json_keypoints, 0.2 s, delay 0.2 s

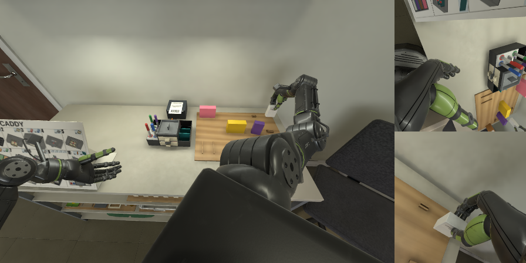R 33 -865 127, 0 -1 -100, 50 -87 0, 20, tips 15 30 124, 24 65 125, 7 65 125, -9 40 59, -21 40 54. L 464 -144 183, -43 -88 -20, -28 -8 96, 96, tips 15 12 123, 21 -106 124, 4 -106 125, -13 -107 122, -28 -104 102. Base. Head -58 47. Camera 63 -71 621, 36 -58 -73, -85 -53 0
{"right": {"points": [33.2, -864.3, 246.8, 23.0, -847.7, 126.7, 42.8, -882.2, 126.9], "thumb": [15.5, 30.3, 124.4], "index": [23.9, 65.3, 125.3], "middle": [6.7, 64.8, 125.4], "ring": [-9.4, 40.1, 58.9], "little": [-20.9, 40.4, 53.6]}, "left": {"points": [515.5, -38.5, 206.2, 447.4, -148.5, 238.2, 479.6, -139.7, 127.2], "thumb": [15.0, 12.0, 123.1], "index": [21.1, -105.7, 124.2], "middle": [4.0, -106.2, 125.3], "ring": [-12.6, -106.9, 121.5], "little": [-28.2, -104.4, 102.2]}, "base": [0.0, 0.0, 0.000], "head": [-1.012, 0.821]}

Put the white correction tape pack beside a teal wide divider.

{"right": {"points": [41.1, -849.1, 256.6, 35.0, -842.5, 136.3, 47.6, -864.4, 137.1], "thumb": [16.5, 46.5, 119.3], "index": [22.9, 57.8, 123.3], "middle": [6.2, 55.5, 122.0], "ring": [-10.4, 41.1, 57.4], "little": [-21.0, 41.0, 51.6]}, "left": {"points": [515.5, -38.9, 206.1, 447.4, -148.8, 238.2, 479.6, -140.0, 127.1], "index": [21.1, -105.6, 124.2]}, "base": [0.1, 0.0, 0.000]}
